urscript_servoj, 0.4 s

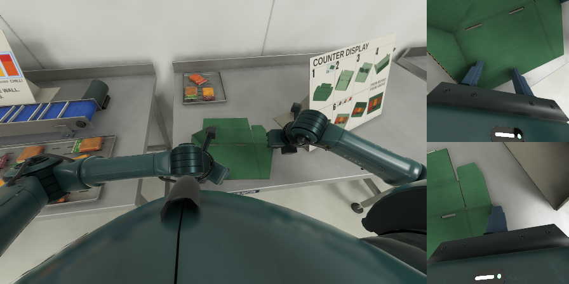R joints 20 57 -37 126 -143 85 57, 417 -277 16, 41 -6 -91, -13 -99 1, 0. L joints 55 20 -86 119 -147 80 54, 356 -55 18, 37 -34 -86, -68 -73 0, 62. Torso joints 400. Base. Head -8 52. Camera 102 -11 481, 61 -9 -79, -14 -99 0
servoj([0.3525, 0.9884, -0.6434, 2.1968, -2.5037, 1.4902, 0.9891]) # right
rq_move(255) # right
servoj([0.9642, 0.3439, -1.5093, 2.0823, -2.5653, 1.3911, 0.9365]) # left
rq_move(110) # left
set_torso([0.400])
set_base([0.000, 0.000, 0.0000])
set_head([-0.1407, 0.9075])

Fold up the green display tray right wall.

servoj([0.3881, 0.9988, -0.6130, 2.2274, -2.4423, 1.5325, 0.9840]) # right
servoj([0.9554, 0.3400, -1.5202, 2.0588, -2.5645, 1.3769, 0.9285]) # left
set_base([0.000, 0.000, 0.0003])
